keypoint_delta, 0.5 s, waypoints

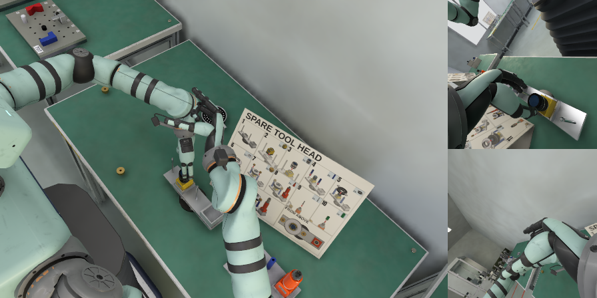R -26 550 462, -86 -16 48, 48 5 87, 60, tips 13 -11 103, 13 88 104, 5 37 63. L -26 935 543, 0 100 -1, -28 1 96, 43, tips 12 -11 105, 20 -67 105, 5 -67 105. Base. Camera 1080, 8 83 55, 100 -10 0

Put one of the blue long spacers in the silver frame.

R510540488649316501578383492t500500500i501501500m500500500 L500500500501500495499500504t500500500i500500500m501500500 B500500500
